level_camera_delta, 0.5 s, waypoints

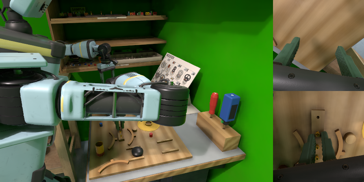R -91 460 614, 0 100 0, 89 0 46, 13. L -207 386 1035, 0 100 0, -73 0 -69, 72. Base. Camera 505, -1 42 91, 100 3 0

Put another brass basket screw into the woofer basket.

R499493501500499500487 L500500499501500500500 B499500500
